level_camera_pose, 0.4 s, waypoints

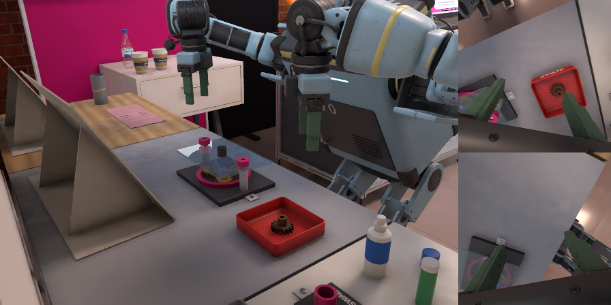R -97 257 1036, 0 100 0, 36 0 93, 80. L 138 255 686, 0 100 0, -2 0 -100, 80. Base. Camera 413, -2 38 92, 100 4 0
R476564509500600500536500593080 L534564422500600500498500400080 B500500500

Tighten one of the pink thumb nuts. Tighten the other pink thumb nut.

done
